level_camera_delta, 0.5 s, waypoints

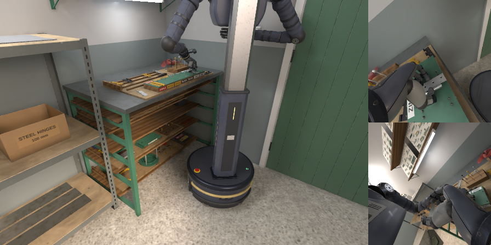R 291 93 1555, -61 -9 -79, -79 1 61, 45, tips 15 17 124, 21 77 125, 4 77 125, -12 78 122, -27 80 109. L 76 408 1636, 10 99 -8, -59 0 -80, 11, tips 18 -29 107, 18 -63 108, 6 -45 63, -10 -43 56, -22 -42 52. Base. Camera 1314, 1 46 89, 100 -1 0

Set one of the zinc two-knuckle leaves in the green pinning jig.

R500500500500500500501t500499500i500501500m500500500r500500500l500500500 L500501502500500500489t500497498i501504498m500500500r500500500l500500500 B500500500
